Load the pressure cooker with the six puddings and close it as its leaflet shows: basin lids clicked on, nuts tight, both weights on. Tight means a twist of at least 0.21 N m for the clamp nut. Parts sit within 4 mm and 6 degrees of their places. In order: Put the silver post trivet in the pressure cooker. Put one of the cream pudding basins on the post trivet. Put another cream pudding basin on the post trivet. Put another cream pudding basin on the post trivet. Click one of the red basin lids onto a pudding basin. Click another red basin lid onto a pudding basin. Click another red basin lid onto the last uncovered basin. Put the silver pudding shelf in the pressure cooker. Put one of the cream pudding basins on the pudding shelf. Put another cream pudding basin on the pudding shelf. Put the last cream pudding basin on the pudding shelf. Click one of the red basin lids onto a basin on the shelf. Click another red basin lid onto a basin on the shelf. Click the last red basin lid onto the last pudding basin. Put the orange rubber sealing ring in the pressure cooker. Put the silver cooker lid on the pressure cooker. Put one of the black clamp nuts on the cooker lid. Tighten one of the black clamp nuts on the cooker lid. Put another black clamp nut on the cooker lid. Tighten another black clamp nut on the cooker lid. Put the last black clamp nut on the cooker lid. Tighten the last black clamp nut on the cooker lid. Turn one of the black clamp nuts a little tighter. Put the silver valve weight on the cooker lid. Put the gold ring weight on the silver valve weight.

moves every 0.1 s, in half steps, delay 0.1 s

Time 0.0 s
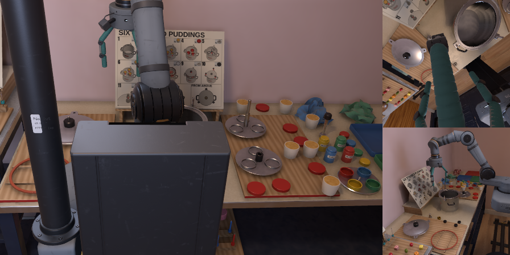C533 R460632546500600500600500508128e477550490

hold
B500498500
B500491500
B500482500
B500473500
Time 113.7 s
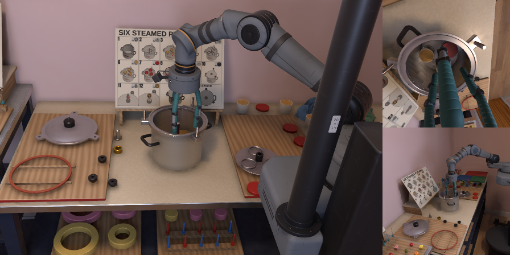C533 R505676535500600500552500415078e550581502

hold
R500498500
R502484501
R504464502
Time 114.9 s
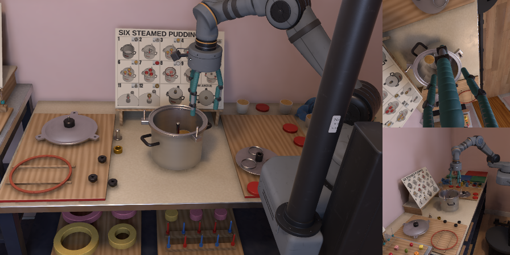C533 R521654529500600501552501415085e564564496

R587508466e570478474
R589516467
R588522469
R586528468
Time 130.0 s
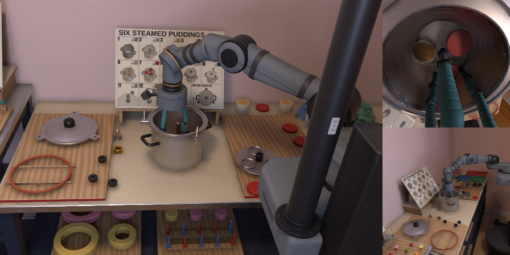C533 R496695540500600500552500414070e539600507

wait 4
R500502500
R500506500
hold
hold
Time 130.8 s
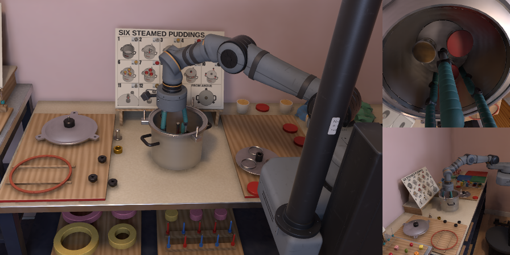C533 R496696540500600500552500414070e539600507

hold
R500498500500500500507
hold
hold
hold
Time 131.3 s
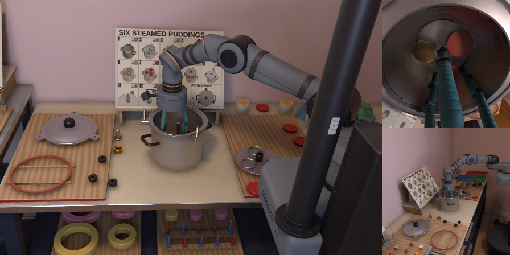C533 R496695540500600500552500414077e539600507

hold
hold
R500488500
R500472500
R500460500
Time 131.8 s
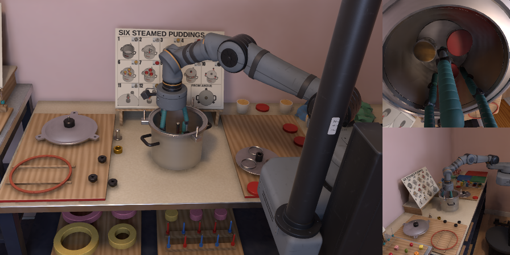C533 R496694541500600500552500414077e539599507

R501452498
R500450500
R500450500
R500452500
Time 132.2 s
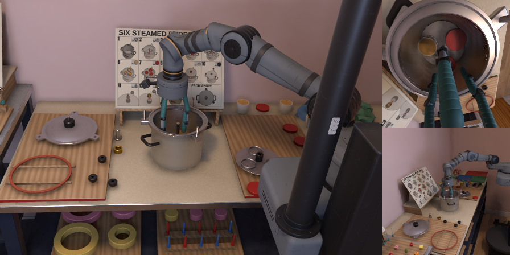C533 R496683540500600500552500414077e541593506

R503456499
R503474499
hold
hold
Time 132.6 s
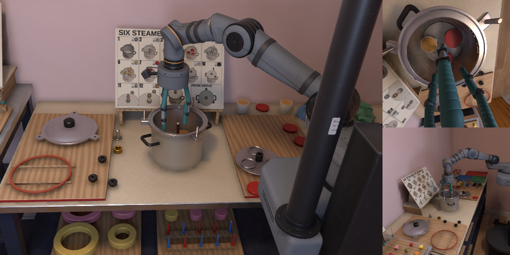C533 R496675540500600500552500414077e541588505

hold
R497482501
R497460501
R498442499
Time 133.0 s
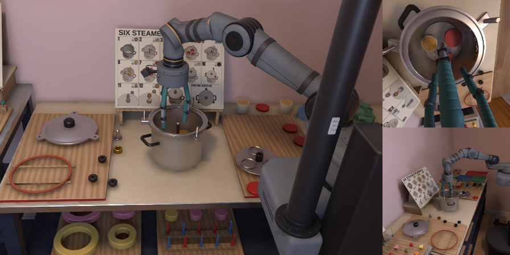C533 R496673541500600500552500414077e541587505

R503430493500500500507
R519426484
R538432472
R559458460
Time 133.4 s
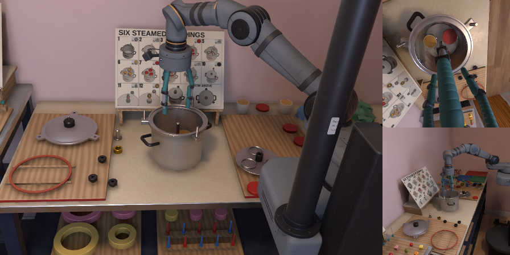C533 R498658538499600501552501415084e544578503

R575486450
R580502445
R580506445e573466468
R576512443
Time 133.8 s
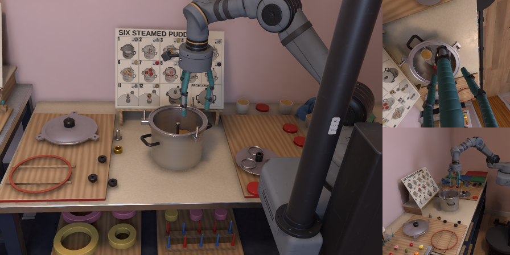C533 R514655527499600501552501415084e559566495

R576516443
R572524446
R568534451
R566544454
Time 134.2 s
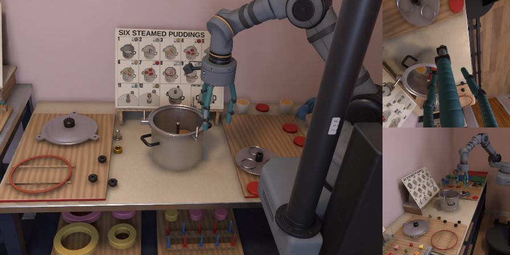C533 R530659515499600501552501415084e574559487

R565550456
R563554457
R561556456
R561560456
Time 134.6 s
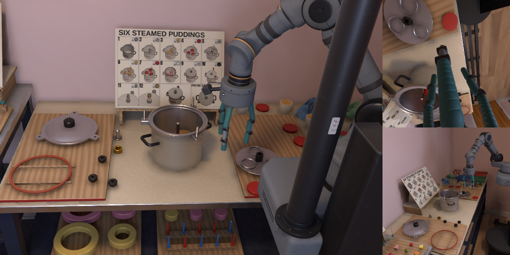C533 R544671505500600501552501414084e582558482

R558560457
R558560457
R557556459
R550552464
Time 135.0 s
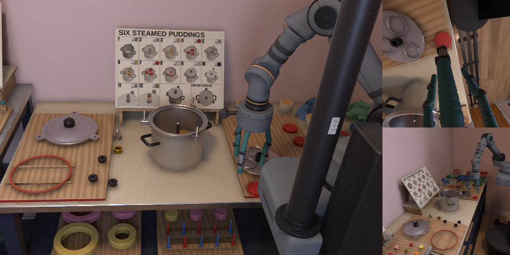C533 R557684495500600501552501414084e585560478

R537548473
R523546484
R510544494
R504536497
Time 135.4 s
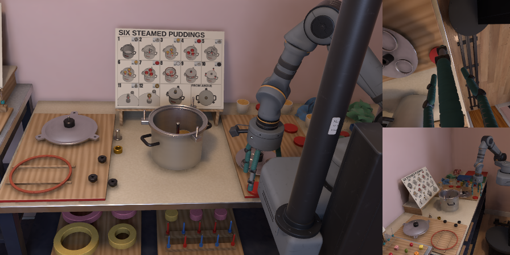C533 R564695490500600500552500414084e584566478

R501526498
R500514500
hold
hold
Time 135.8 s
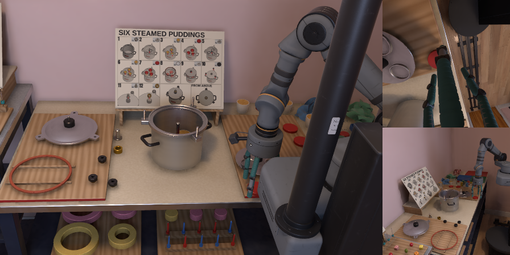C533 R564700490500600500552500414084e581570479

hold
R500510500e501510498
R498520499500500500495
R498524499
R497524501
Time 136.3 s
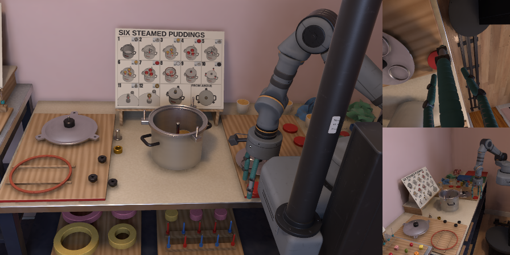C533 R564702489500600500552500414083e580572479

R497520501
R500514500
hold
hold
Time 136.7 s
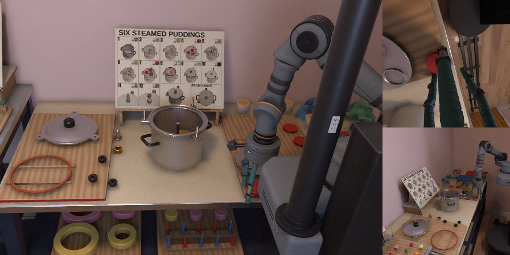C533 R564707490500600500552500414079e578576481

R500500500
hold
R500500500500500500489
R500502500
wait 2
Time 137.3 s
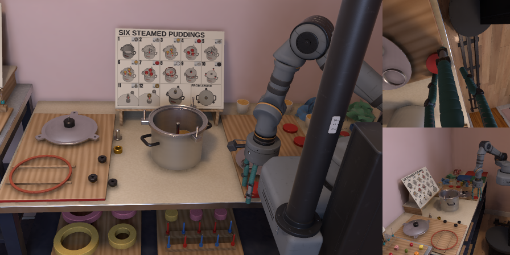C533 R564707490500600500552500414074e578576481

hold
hold
R500502500500500500497
hold
hold
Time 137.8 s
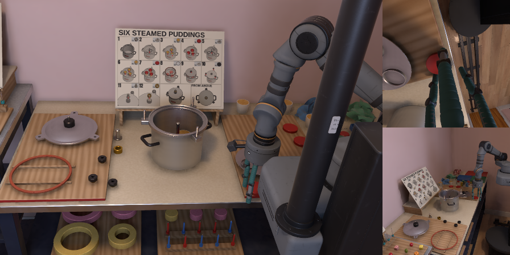C533 R564707490500600500552500415070e578577481

hold
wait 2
R500486500
R500470500
R501460503
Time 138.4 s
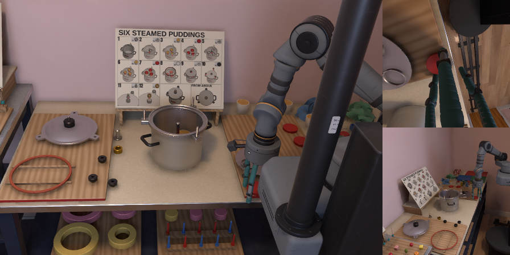C533 R564706490500600500552500415070e579575480

R502454505
R499444511
R498434514
R498426519
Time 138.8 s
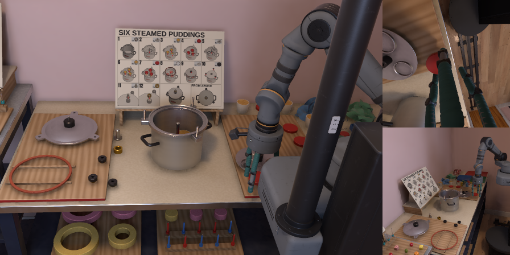C533 R564695491500600500552501414070e584567478

R499420521
R499416521
R497416521
R491418524
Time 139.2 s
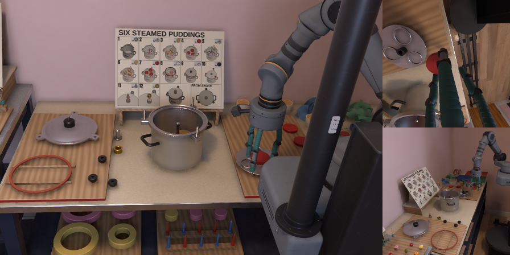C533 R564677495499600500552501414070e593556476

R480424533
R461440544
R446458552
R436478554
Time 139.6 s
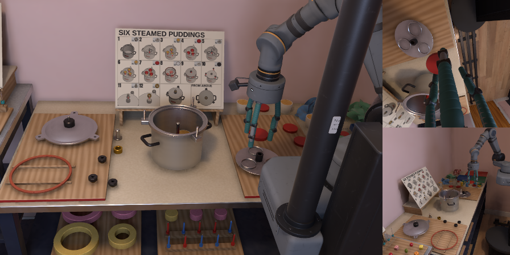C533 R559661502499600500552501415070e597550475

R433494557
R431502556
R431504556
R429502555e444538538
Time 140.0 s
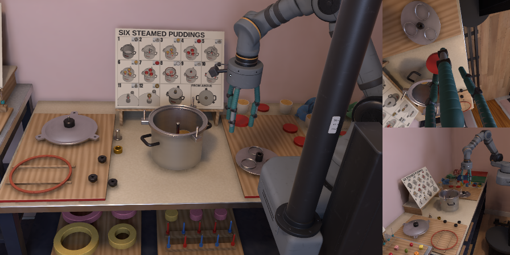C533 R545658514500600499552499414070e586555484

R429500555
R428500552
R428500554
R429500555
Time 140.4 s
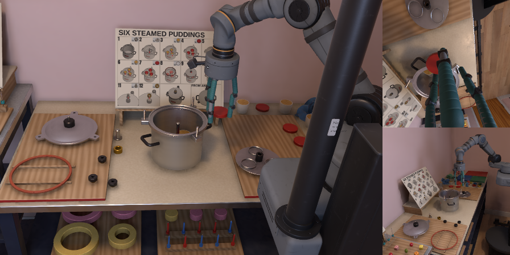C533 R530658527500600499552499414070e573563493

R430500553
R431502551
R434506550
R441526545
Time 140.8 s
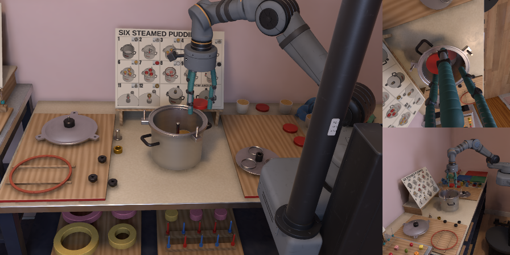C533 R515658538501600499552499414070e558572502

R455550534
R475564519
R492566507
R501560503
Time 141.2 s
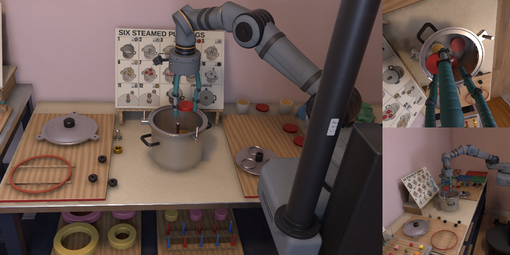C533 R505668546501600499552499415070e547583508

R502550501
R500538500
R500528500
R500514500
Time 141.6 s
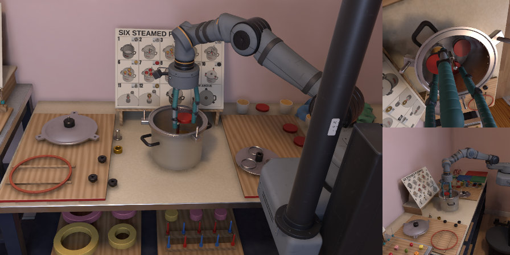C533 R505679546500600500552500415070e547588509

hold
hold
R503516499
R504534500
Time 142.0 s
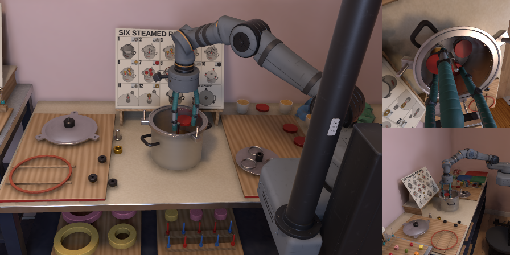C533 R505681546500600500552500414070e547589509

R503542499
R500540500
R500534500e500528504
R500526500
